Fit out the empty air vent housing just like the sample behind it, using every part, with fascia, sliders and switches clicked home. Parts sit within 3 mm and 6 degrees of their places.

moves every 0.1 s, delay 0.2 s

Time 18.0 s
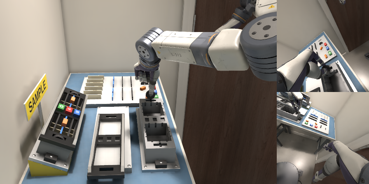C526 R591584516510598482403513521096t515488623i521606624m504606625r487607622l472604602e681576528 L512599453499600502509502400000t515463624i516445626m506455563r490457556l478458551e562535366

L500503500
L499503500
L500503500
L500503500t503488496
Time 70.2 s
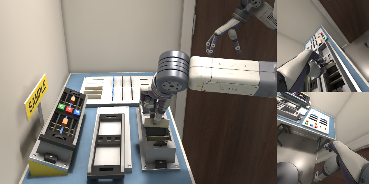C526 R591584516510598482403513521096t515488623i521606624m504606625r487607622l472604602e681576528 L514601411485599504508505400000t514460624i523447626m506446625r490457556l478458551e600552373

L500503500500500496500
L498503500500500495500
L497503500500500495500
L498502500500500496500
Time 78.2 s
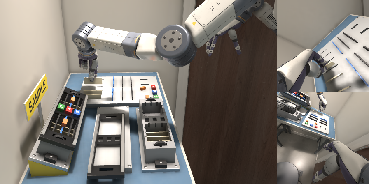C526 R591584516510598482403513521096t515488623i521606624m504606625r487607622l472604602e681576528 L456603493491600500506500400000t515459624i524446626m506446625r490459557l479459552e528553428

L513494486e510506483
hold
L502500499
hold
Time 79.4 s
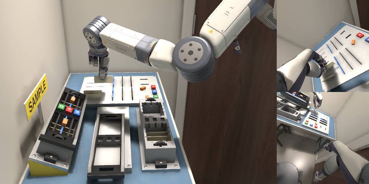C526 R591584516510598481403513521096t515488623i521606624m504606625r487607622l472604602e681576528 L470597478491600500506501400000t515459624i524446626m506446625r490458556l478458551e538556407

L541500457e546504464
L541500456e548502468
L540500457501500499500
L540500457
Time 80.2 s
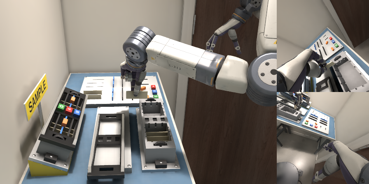C526 R591584516510598481403513521096t515488623i521606624m504606625r487607622l472604602e681576528 L502596445490599503507504400000t515460624i523447626m506446625r490458556l478458551e575557379

L515513484
L507512493
hold
hold
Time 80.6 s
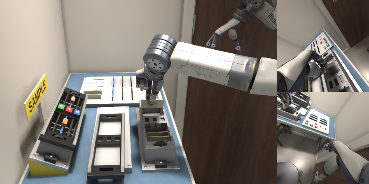C526 R592584516509598482403513521096t515488623i521606624m504606625r487607622l472604602e681576528 L513599433490599504507505400000t515460624i523447626m506446625r490458556l478458551e590555375

hold
hold
hold
hold
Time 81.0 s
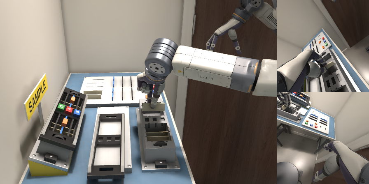C526 R591584516510598482403513521096t515488623i521606624m504606625r487607622l472604602e681576528 L513600433490599504507505400000t515460624i523447626m506446625r490458556l478458551e590555375

L500500500500500502500
L500500499501499503500
L501501499501499504500
hold
L501502501500500502500
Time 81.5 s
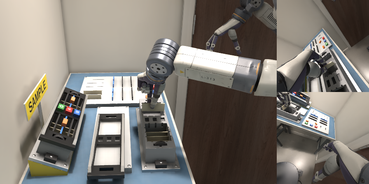C526 R591584516510598482403513521096t515488623i521606624m504606625r487607622l472604602e681576528 L513600433488599505507506400000t515460624i523447626m506446625r490458556l478458551e592555375

L500503501
L501503500
L501502500
L501502500500500498500
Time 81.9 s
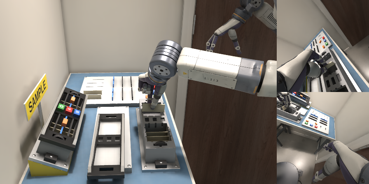C526 R591584516510598482403513521096t515488623i521606624m504606625r487607622l472604602e681576528 L513601433485599505507506400000t515460624i523447626m506446625r490458556l478458551e593555376

L500503500500500496500
L498503500500500495500
L497503500500500495500
L498502499500500496500
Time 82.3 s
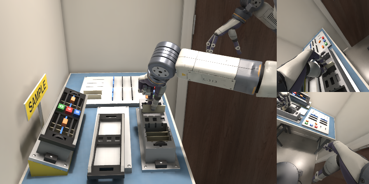C526 R591584516510598482403513521096t515488623i521606624m504606625r487607622l472604602e681576528 L513602433489599505508506400000t515460624i523447626m506446625r490458556l478458551e593555376

hold
hold
hold
hold
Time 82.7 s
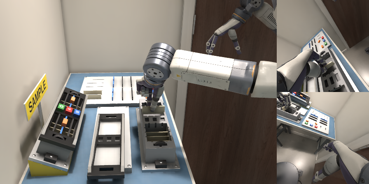C526 R591584516510598482403513521096t515488623i521606624m504606625r487607622l472604602e681576528 L513603432493600505508505400000t515460624i523447626m506446625r490458556l478458551e590555376

L500505501
L500510501
L500514500
L500513500t501491497i499505498m500504498
L500508500t500497499i500502499m500502499
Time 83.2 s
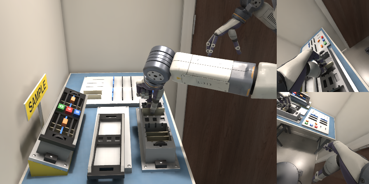C526 R591584516510598482403513521096t515488623i521606624m504606625r487607622l472604602e681576528 L513605433493600505508505400000t515460624i523447626m506446625r490458556l478458551e590556376

L500503500t500501500i500499500m500499500
Lt500503500i500497500m500497500
Lt500505500i500495500m500495500
Li500496500
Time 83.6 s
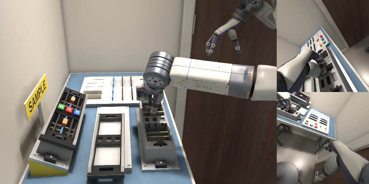C526 R591584516510598482403513521096t515488623i521606624m504606625r487607622l472604602e681576528 L513608433493600505508505400001t515461624i523445626m507445625r490458556l478458551e590557377

Li500497500m500498500r500502502l500501502
Lr500502503l500501503
Lt500503500l501501502
Ll500500501
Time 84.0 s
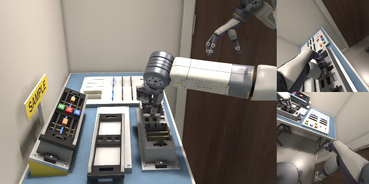C526 R591584516510598482403513521096t515488623i521606624m504606625r487607622l472604602e681576528 L513608433493600505508505400008t515464624i523441626m507441625r490459557l478459552e590557377

Lr500499501l500500501
Lt500504501l500500501
hold
Lt500504501
Lt500505501
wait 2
L500490499t500505502
L498480501
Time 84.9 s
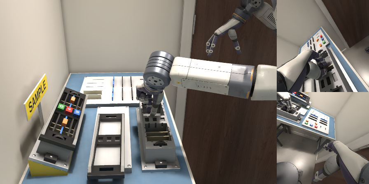C526 R591584516510598482403513521096t515488623i521606624m504606625r487607622l472604602e681576528 L513608433493600505508505400009t515464624i523441626m507441625r490459560l478460555e590557377

L490479508t500504501
L481486517t500499499r500500502l501500501
L469495528499501500500t500497499l500500502e462509513
L461501536
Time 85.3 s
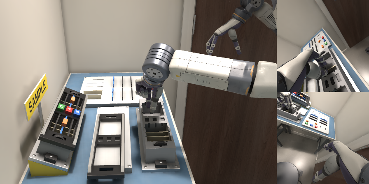C526 R591584516509598482403513521096t515488623i521606624m504606625r487607622l472604602e681576528 L512602434493600505508505400014t515469625i523441626m507441625r490459560l478460555e588555376

L456504540r500500502l500500502
L455504541499500501500t500499500r500500502
L455503541r500500502
L455503541498500501500r500500502l500500501
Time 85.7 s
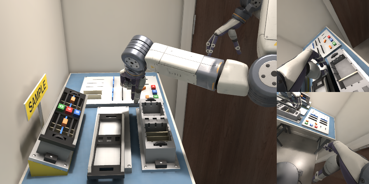C526 R591584516510598482403513521096t515488623i521606624m504606625r487607622l472604602e681576528 L498602447493600504507504400011t515467624i523440626m507441625r490459562l478460557e571559383

L455504541
L454504541499501501500
L455504542499501501500r500501501l501501501
L456504541
